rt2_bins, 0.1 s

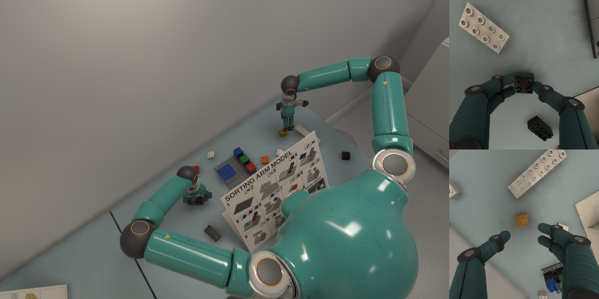R 492 -274 900, 0 0 -100, -87 50 0, 45, tips 0 -32 146, 12 31 147, -12 31 146. L 459 225 837, 0 0 -100, -55 -84 0, 25, tips 0 21 144, 12 -21 146, -12 -21 146. Base. Camera 4 304 1932, 46 -24 -86, -59 -80 -9

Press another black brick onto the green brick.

0 128 128 128 128 128 128 164 128 128 128 128 128 128 128 128 128 128 128 140 128 128 128 234 128 128 128 128 128 128 128 128 128 128 128 128
